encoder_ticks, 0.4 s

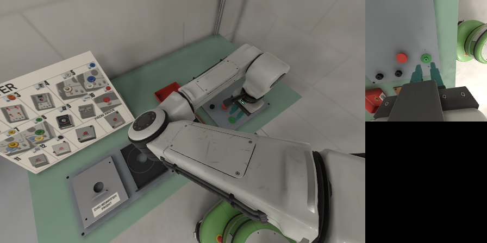R joints -34 61 100 123 -60 -98 2, 588 -177 61, 0 0 -100, -100 1 0, 24. Torso joints 511. Base. Head -34 64. Camera 493 160 543, 36 -25 -90, -57 -82 0
1656,2739,3186,3449,1361,930,2065,24,511,0,0,2048,1656,2777

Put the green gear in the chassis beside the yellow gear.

1657,2720,3215,3421,1395,957,2077,24,511,0,0,2048,1656,2777
